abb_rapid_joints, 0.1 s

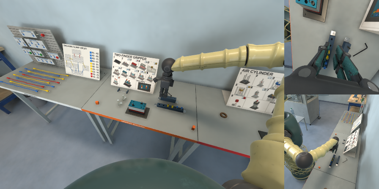R joints 115 48 54 114 99 68 -5, 678 -223 139, 0 0 -100, 90 -44 0, 22. Torso joints 706. Base. Head -6 45. Camera 131 -9 706, 70 -7 -71, -11 -99 0
MoveAbsJ [115.3,47.8,53.9,113.7,99.2,68.4,-5.2], vmax, fine, tool0;
g_MoveTo 21.9;
Set_torso [705.6];
Set_base [0.0,0.0,0.0];
Set_head [-6.0,45.3];

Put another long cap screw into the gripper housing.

MoveAbsJ [114.8,51.3,52.7,110.8,98.3,69.2,-12.6], vmax, fine, tool0;
g_MoveTo 27.8;
Set_base [0.1,0.0,0.0];
